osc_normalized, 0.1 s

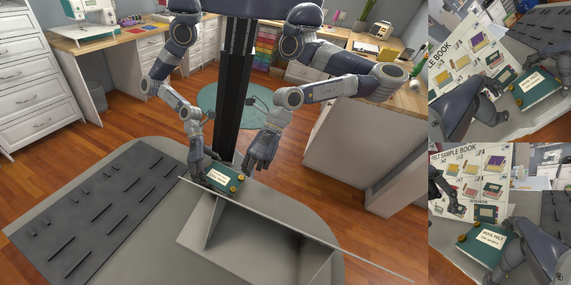R 436 -27 28, 22 66 -72, 97 -25 7, 96, tips 15 -21 118, 21 114 119, 4 115 120, -13 116 117, -28 110 98. L 458 97 115, 0 0 -100, -89 45 0, 40, tips 15 -19 124, 24 -74 125, 6 -74 125, -10 -40 66, -21 -39 60. Base. Camera 883 -4 597, -73 -5 -69, -13 99 7

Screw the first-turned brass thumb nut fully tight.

[0.002, 0.002, 0.056, 0.000, 0.000, 0.000, -1.00, 0.000, 0.000, 0.000, 0.000, 0.000, 0.000, 0.000, 0.000, 0.000, 0.000, 0.000, 0.000, 0.000, 0.000, 0.000, 0.019, 0.098, 0.073, 0.000, 0.000, 0.000, 0.17, 0.000, 0.000, 0.000, 0.000, 0.000, 0.000, 0.000, 0.000, 0.000, 0.000, 0.000, 0.000, 0.000, 0.000, 0.000, 0.000, 0.000, 0.000]
